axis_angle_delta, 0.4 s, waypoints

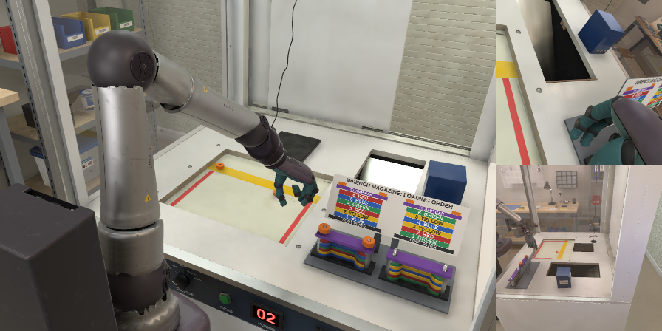R 499 -113 104, 0 0 -100, 65 -76 0, 33, tips 15 23 124, 24 71 125, 6 71 125, -10 40 66, -22 39 59. Base. Camera -337 -417 693, 78 40 -49, 46 -89 1

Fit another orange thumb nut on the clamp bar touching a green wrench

position: 3.3 2.4 -1.5; rotation: 0.00 -0.01 1.00 27.6; thumb: 0.0 -0.1 0.0; index: 0.0 0.0 0.0; middle: 0.0 0.1 0.0; ring: 0.0 0.0 0.0; little: 0.0 0.0 0.0
base: 0.0 0.0 0.0
